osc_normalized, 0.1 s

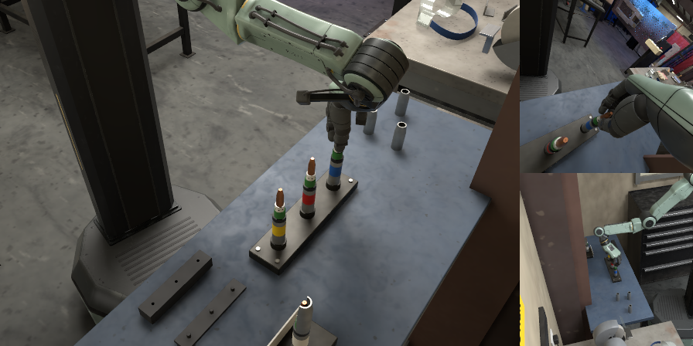R 591 196 151, 1 0 -100, -77 64 0, 8, tips 20 43 148, 31 70 149, 8 71 149, -13 50 70. Base. Camera 1077 -351 767, -57 43 -70, 60 80 0

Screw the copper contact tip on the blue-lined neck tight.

[0.000, 0.000, 0.000, -0.003, 0.010, 0.121, 0.87, 0.000, 0.000, 0.000, 0.000, 0.000, 0.000, 0.000, 0.000, 0.000, 0.000, 0.000, 0.000, 0.000, 0.000, 0.000]
